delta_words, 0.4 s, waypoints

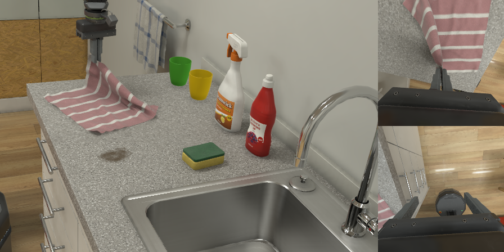R -510 592 1257, 0 100 0, -91 0 -41, 110. L -230 613 1589, 1 100 0, -82 1 -57, 3. Camera 1643, 4 46 89, 100 -9 0

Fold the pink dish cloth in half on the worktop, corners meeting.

R right 0 L left 53 down 17 near 33 tipnear 2 ccw 1 tipleft 1 close 3
